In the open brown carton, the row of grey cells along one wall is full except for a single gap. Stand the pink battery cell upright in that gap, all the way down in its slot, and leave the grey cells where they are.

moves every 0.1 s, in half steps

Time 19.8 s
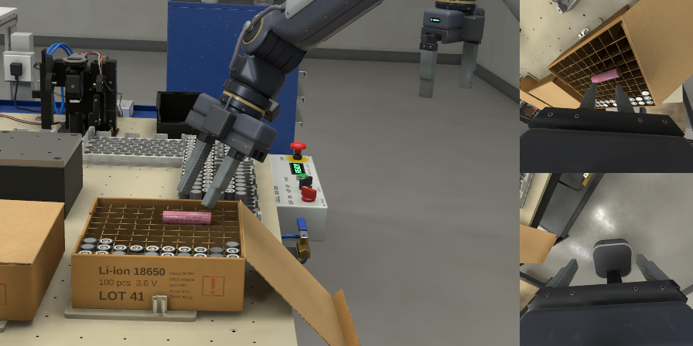C517 R579565576500600500569500573110e653479585 L484592513456587476577523441033e555495482

L507498500481528518500
L508498501481528518500
L507496500481526518500
L506496501481526518500
L507496503481526518500
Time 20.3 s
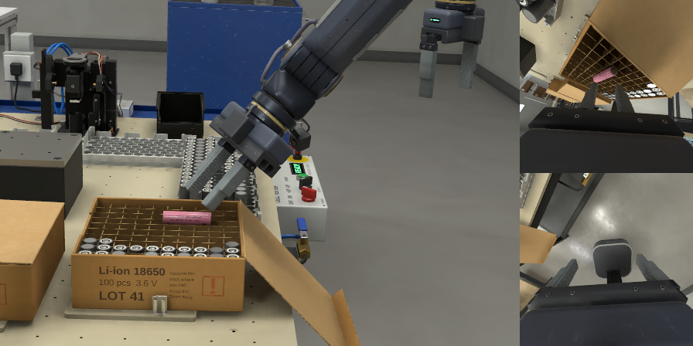C517 R579565576500600500569500573110e653479585 L485592513436573476555522419033e558491486

L510496503481526518500e500500507
L510496503481526518500
L508496501484526519500
L510496503482528520500
L510494503481526518500
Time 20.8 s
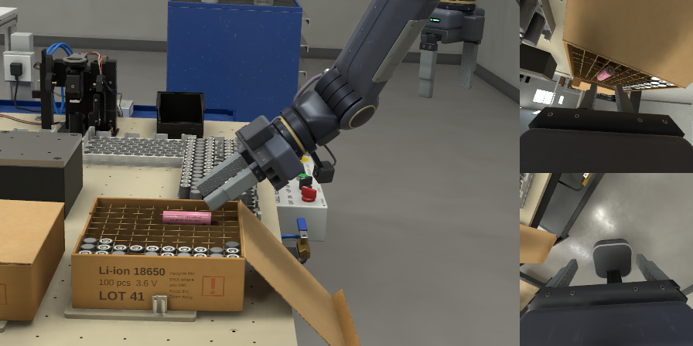C517 R579565576500600500569500573110e653479585 L487591513419557483529514405033e558492488

L510494503481526518500
L514496502481528518500
L518498504483526517500
L520498503488518514500
L516498501493510507500
